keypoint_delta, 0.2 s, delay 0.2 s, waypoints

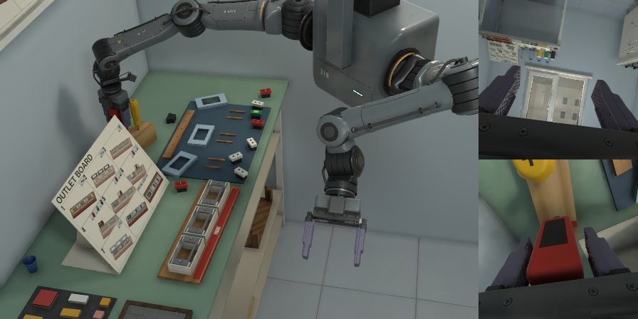R -500 1238 1815, -1 100 -1, 85 0 -53, 66. L 122 983 909, -22 50 -84, 97 0 -25, 94. Base. Camera 1403, -4 62 78, 100 7 0

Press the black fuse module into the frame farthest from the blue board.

R499479501501501498502500500 L499499500500501500500501500 B500500500
